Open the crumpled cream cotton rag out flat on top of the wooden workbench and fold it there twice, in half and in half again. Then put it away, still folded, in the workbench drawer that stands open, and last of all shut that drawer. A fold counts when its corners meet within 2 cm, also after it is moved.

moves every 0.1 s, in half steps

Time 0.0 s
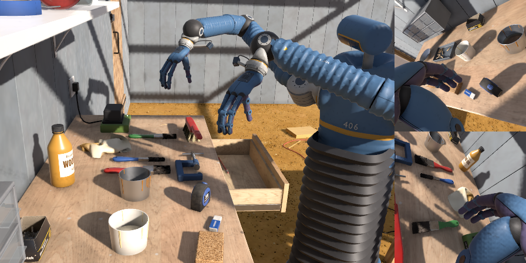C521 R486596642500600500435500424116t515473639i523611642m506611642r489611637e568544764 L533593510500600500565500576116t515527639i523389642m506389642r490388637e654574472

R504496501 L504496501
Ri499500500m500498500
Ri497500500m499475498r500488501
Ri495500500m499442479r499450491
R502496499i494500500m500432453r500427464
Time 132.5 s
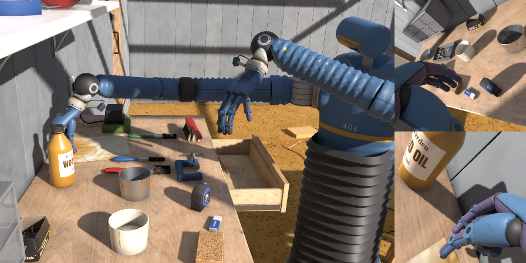C521 R393639556503600502428503431011t517524644i515565642m506535581r491531570e495605657 L532593510500600500565500576116t515527639i523389642m506389642r490388637e654575472

R493536498e502516472
R500528500e501510483
R503516501
R504504501500500500500t499494499
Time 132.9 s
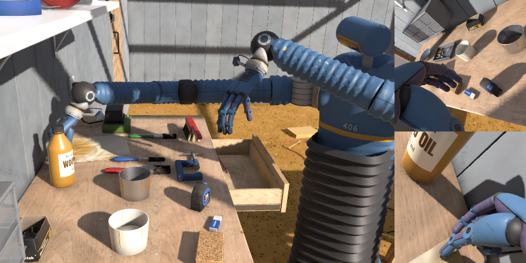C521 R392646555503600502430503429011t517524644i515565642m506535581r491531570e495607655 L533593510500600500565500576116t515527639i523389642m506389642r490388637e654575472

Rt498493499
Rt498492499
Rt498504499i499497500
R504500501i500496500
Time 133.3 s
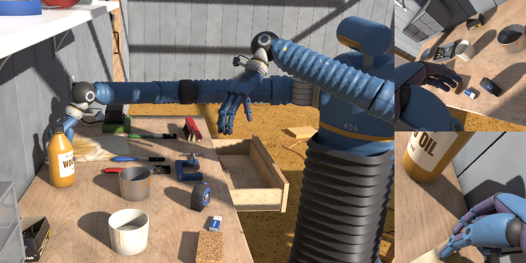C521 R392646555503600502430504429013t516521644i515564642m506535581r491531570e495607655 L533593510500600500565500576116t515527639i523389642m506389642r490388637e654575472

Ri500495500m501499499
Rt499505500i500495500
Rt499505500i500495500
Ri500495500
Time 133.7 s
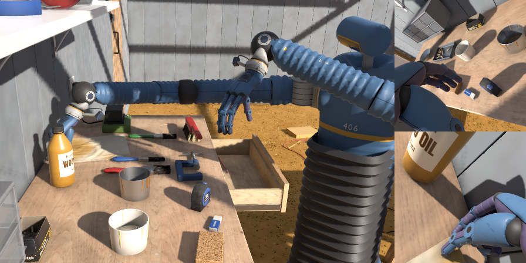C521 R392646555503600502430504429005t516527644i515559642m507535580r491531570e495607655 L533593510500600500565500576116t515527639i523389642m506389642r490388637e654575472

Ri500495500
Ri500495500
Ri500495500
Rt499505500i500495500
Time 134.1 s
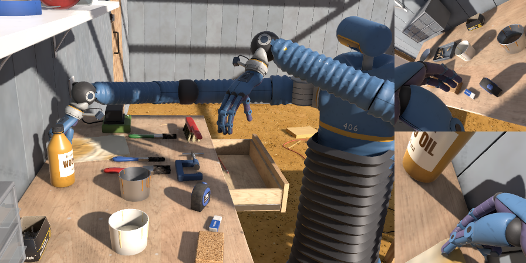C521 R392646555503600502430504429001t516528644i515554642m507535580r491531570e495607655 L533593510500600500565500576116t515527639i523389642m506389642r490388637e654575472

Ri500495500
Ri500495500
Ri500495500
Rt499499500i500494500
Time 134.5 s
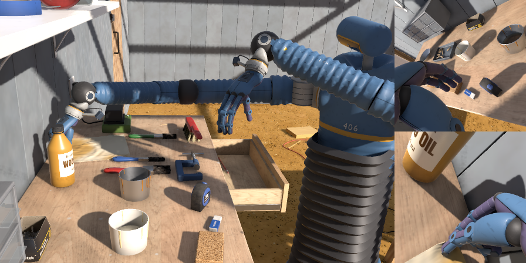C521 R392646555503600503430504429000t516529644i515548643m507535580r491531570e495607655 L533593510500600500565500576116t515527639i523389642m506389642r490388637e654575472

Ri500494500
hold
Rt499513500i502490495m500500498r500500499
Rt500525497i504480488m500500496r500500496
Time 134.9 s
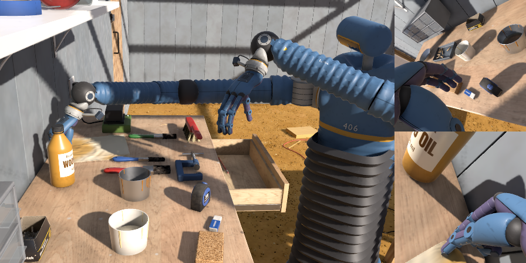C521 R392646555503600503430504429000t516528645i516542642m507535580r491531570e495607655 L533593510500600500565500576116t515527639i523389642m506389642r490388637e654575472

Rt501535495i506474483
Rm500500496r500500496
Rm500500496r500501496
hold
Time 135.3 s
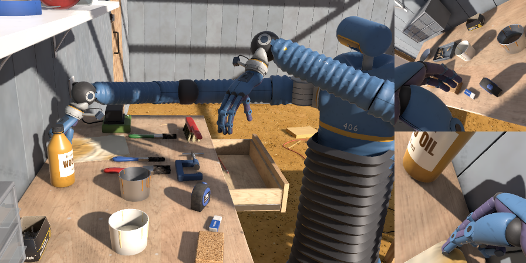C521 R392646555503600503430504429000t516530644i515542642m506536577r491532564e495607655 L533593510500600500565500576116t515527639i523389642m506389642r490388637e654575472

Rm500500496r500501497
Rr500501497
Rr500501497
R507496502m500500496r500501497
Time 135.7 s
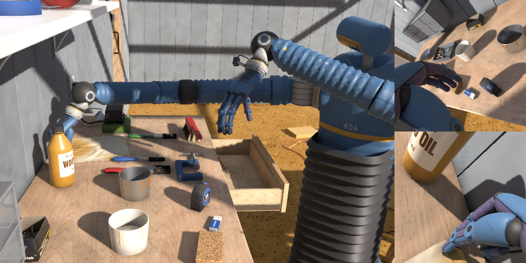C521 R392646555503600503430504429000t516530644i515542642m506536577r491533560e495607655 L533593510500600500565500576116t515527639i523389642m506389642r490388637e654575472

R514488504499500503500r500501497
R528476508496502506500r500502498
R544464513494506506500m501500496
R560462516492512509500
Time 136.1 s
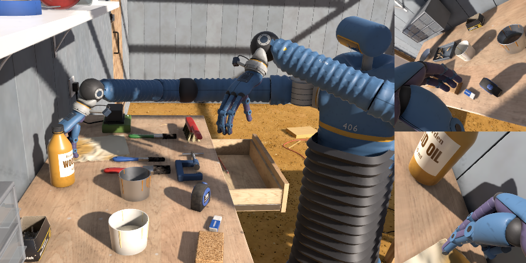C521 R398641557499600500427499431000t516530644i515542642m506536576r491535558e495607664 L532593510500600500565500576116t515527639i523389642m506389642r490388637e654575472

R571468519491518511500
R576474520489522512500
R576472520489526512500
R571464517491528511500
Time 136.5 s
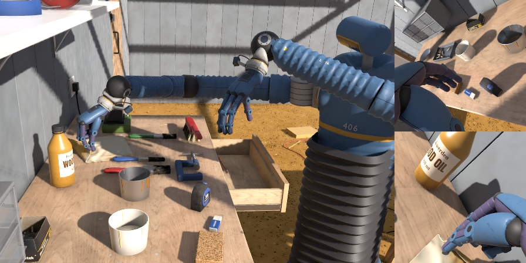C521 R413636561489599493417487445000t516530644i515542642m506536576r491535558e497607683 L533593510500600500565500576116t515527639i523389642m506389642r490388637e654575471

R562452516493530511500e504488532
R555448514495530510500e505488522
R555456514495526510500e504490520
R559476514494518513500 L504492501
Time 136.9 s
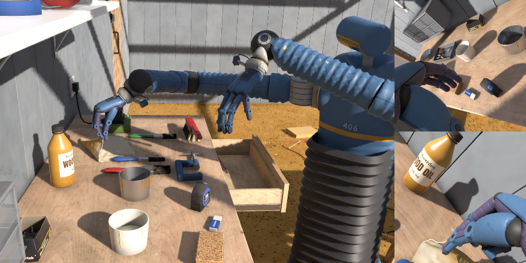C521 R424627564479597491410477464000t516530644i515542642m506536576r491535558e498604691 L533593510500600500565500576116t515527639i523389642m506389642r490388637e654575472

R565512519494510514500
R564530517495504516500
R562540516495500516500
R555544514494500514500
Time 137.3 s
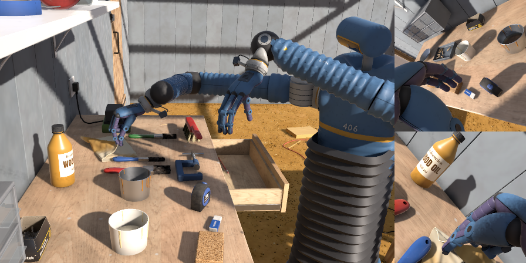C521 R436634567467593488412465468000t516530644i515542642m506536576r491535558e501607701 L533593510500600500565500576116t515527639i523389642m506389642r490388637e654575472

R544544513495500512500
R534540508497500509500
R523528505498500507500
R515516501499500504500t501529496i505478486m500500497
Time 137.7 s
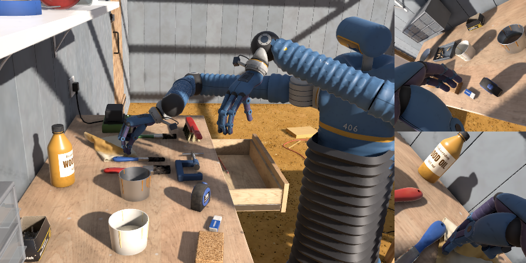C521 R442642569461591486415458469000t516530644i515542642m506536576r491535558e503610707 L533593510500600500565500576116t515527639i523389642m506389642r490388637e654575471

Rt500515499i502493494m500499500r500498505
R504498501t499499500i500511499m500498503r500498506
Rt499492500i499517501m500498505r500496509
Rt498489500i499516501r500498508
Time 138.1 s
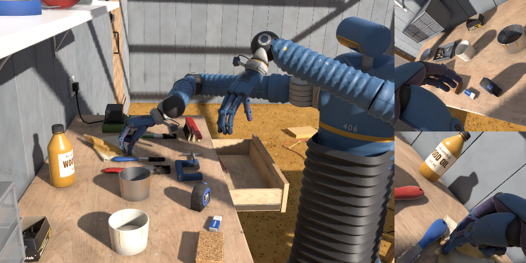C521 R442643569460591486415458469003t516527644i515555642m506535579r491532566e503610707 L533593510500600500565500576116t515527639i523389642m506389642r490388637e654575472

Rt498493500m500499502r500499506
Ri500502500r500500503
Rt499500500
R503484501t499497500i500501500
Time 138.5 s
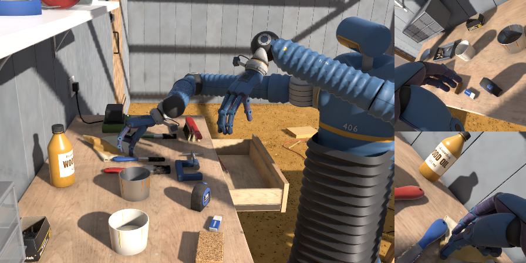C521 R442642569460591486415458469009t516523644i515561642m506534580r491531570e503610707 L533593510500600500565500576116t515527639i523389642m506389642r490388637e654575472

R503466501i500502500
R501442508499500498500t499496500i500503500
R497422524502500493500t499495500i500504500e502476508
R489418550506502486500
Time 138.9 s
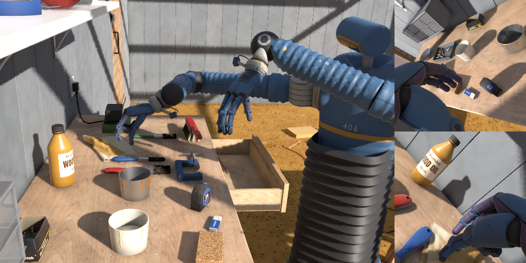C521 R441630573464592487413461469015t516519645i515565642m506533580r491531570e504607708 L533593510500600500565500576116t515527639i523389642m506389642r490388637e654575471

R482426575508502479500
R476440590508504472500
R474440597510504472500
R474442597512504471500 L502496499
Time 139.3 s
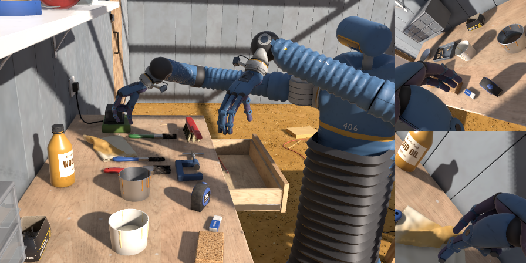C521 R437618592482598494407481469017t516518645i515566642m506533580r491531570e507602716 L533593510500600500565500576116t515527639i523389642m506389642r490388637e654575471

R476442596510504472500
R480450582508502474500t499499499m500501501
R486462561506502481500
R493476536505502488500
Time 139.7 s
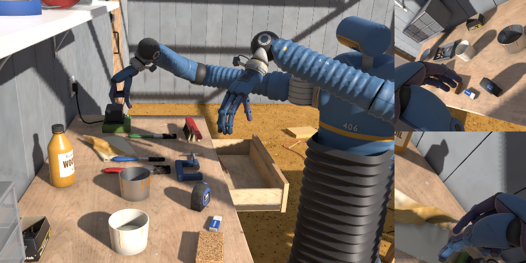C521 R434610608499600499405499470015t516520644i515566642m506534580r491531570e509600720 L533593510500600500565500576116t515527639i523389642m506389642r490388637e654575471

R499488515
Rt499497499
hold
hold
R484500497501504497500
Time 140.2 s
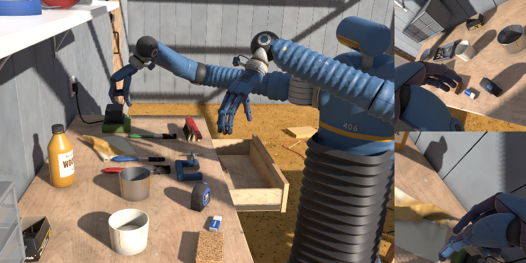C521 R433609609500600500404500471015t516520644i515566642m506534581r491531570e509599720 L533593510500600500565500576116t515527639i523389642m506389642r490388637e654575471

R463510491502510493500
R436522485502516487500e473496442
R414528482503520484500
R403528481505522482500
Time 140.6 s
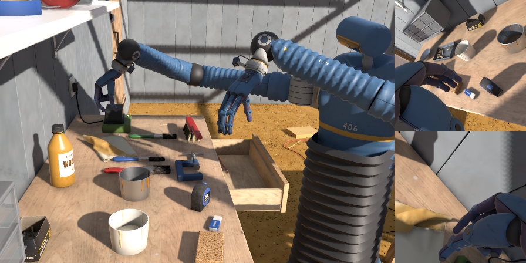C521 R418615606511599501402511483015t516520644i515566642m506534581r491531570e504599709 L532593510500600500565500576116t515527639i523389642m506389642r490388637e654575471

R407532480505522482500
R428524485503518489500
R451514491502512493500
R478504497501506497500
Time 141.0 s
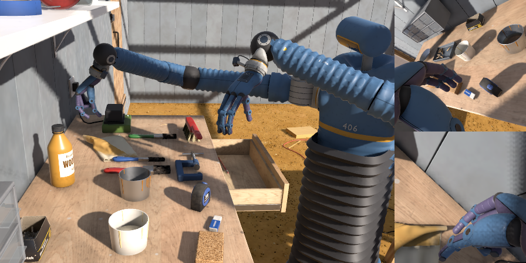C521 R404620603521598501402521494015t516520644i515566642m506534581r491531570e498599692 L532593510500600500565500576116t515527639i523389642m506389642r490388637e654575471

hold
R503496501 L503496501
hold
R502498499t499496499
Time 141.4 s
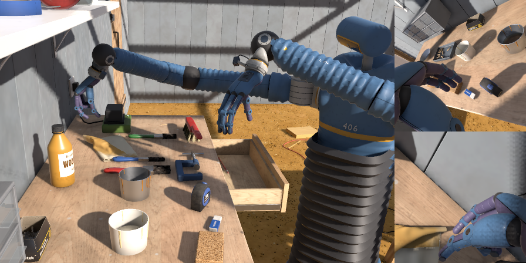C521 R404620603521598501402521494015t516520644i515566642m506534581r491531570e498599690 L533593510500600500565500576116t515527639i523389642m506389642r490388637e654575471

R504506501501506504500t499493499i500504500
R503518503501514508500t499489498i500507500m500501501 L504498501
R502534508501522515500
R503546510502530518500
